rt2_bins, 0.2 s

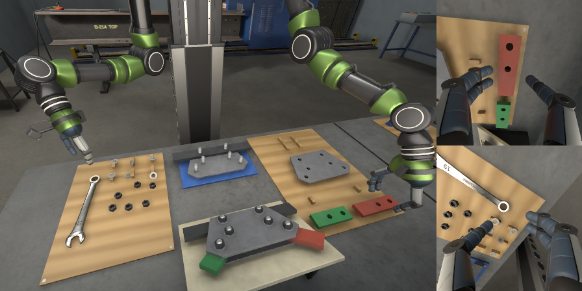R 354 -450 107, 0 0 -100, -82 -58 0, 55, tips 0 -37 146, 12 35 146, -12 35 146. L 704 380 67, 0 0 -100, 100 -1 0, 55, tips 0 37 146, 12 -35 147, -12 -35 147. Base. Camera 910 -203 537, -74 24 -63, 28 96 4

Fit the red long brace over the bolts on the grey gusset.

0 128 128 128 128 128 128 143 128 128 128 128 128 128 128 128 128 128 128 128 128 128 128 143 128 128 128 128 128 128 128 128 128 128 128 128
